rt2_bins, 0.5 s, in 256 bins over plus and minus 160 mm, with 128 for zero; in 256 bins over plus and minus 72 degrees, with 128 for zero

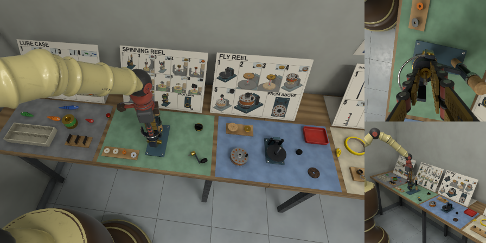R 417 -403 168, 0 0 -100, 100 -5 0, 20. Base. Camera -58 -470 932, 54 -7 -84, -17 -99 -2

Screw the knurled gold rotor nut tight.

0 128 127 128 128 128 119 234 128 128 128
